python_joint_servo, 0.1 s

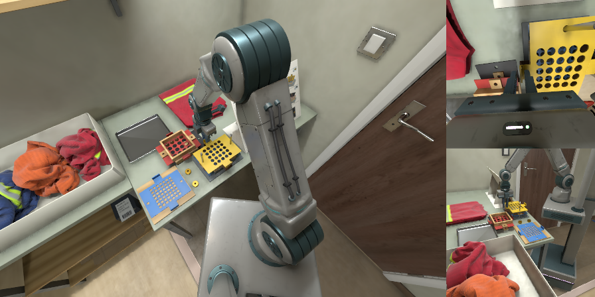R joints -38 32 -2 111 2 37 81, 440 281 80, 0 0 -100, -72 -69 0, 16. Torso joints 505. Base. Head 6 57. Camera -7 157 703, 54 5 -84, 10 -100 0
arm.servo_j([-0.670, 0.551, -0.042, 1.944, 0.041, 0.647, 1.409])
arm.gripper.move(0.016)
torso.move(0.505)
base.move(0.000, 0.000, 0.000)
head.move(0.099, 1.000)

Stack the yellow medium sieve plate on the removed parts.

arm.servo_j([-0.670, 0.560, -0.042, 1.946, 0.042, 0.635, 1.408])
